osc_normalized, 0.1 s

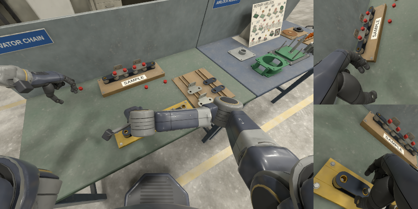R 358 107 922, 0 1 -100, 89 45 0, 32, tips 15 14 124, 15 79 125, 6 43 74, -10 40 66, -21 39 59. L 433 369 1042, 0 0 -100, -90 43 0, 49, tips 15 -15 124, 24 -79 126, 6 -79 126, -10 -40 66, -21 -39 60. Base. Head 0 54. Camera 106 3 1436, 58 0 -81, 0 -100 0

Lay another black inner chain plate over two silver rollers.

[0.072, -0.095, 0.034, 0.000, 0.000, 0.000, 0.34, 0.000, 0.000, 0.000, 0.000, 0.000, 0.000, 0.000, 0.000, 0.000, 0.000, 0.000, 0.000, 0.000, 0.000, 0.000, 0.000, 0.000, 0.000, 0.000, 0.000, 0.000, -0.03, 0.000, 0.000, 0.000, 0.000, 0.000, 0.000, 0.000, 0.000, 0.000, 0.000, 0.000, 0.000, 0.000, 0.000, 0.000, 0.000, 0.000, 0.000, 0.000, 0.000]
